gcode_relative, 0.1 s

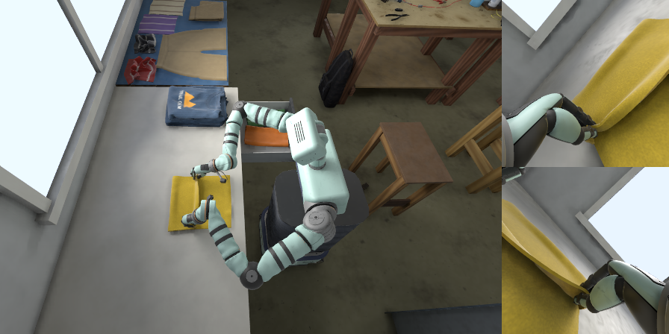R 617 -107 830, 44 1 -90, 90 1 44, 0, tips 13 32 104, 17 40 105, 3 39 106. L 617 130 829, -7 0 -100, -100 0 7, 0, tips 13 -31 105, 18 -42 106, 3 -39 105. Base. Camera 451 524 1932, -9 -53 -85, -100 7 6

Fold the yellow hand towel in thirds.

T1 M100 (thumb) -2.0 -19.5 8.5
T1 M100 (index) 1.0 17.0 6.0
T1 M100 (middle) -0.5 14.5 3.5
T2 M100 (thumb) -2.0 20.5 9.0
T2 M100 (index) 1.5 -18.0 7.0
T2 M100 (middle) -0.6 -13.0 3.0
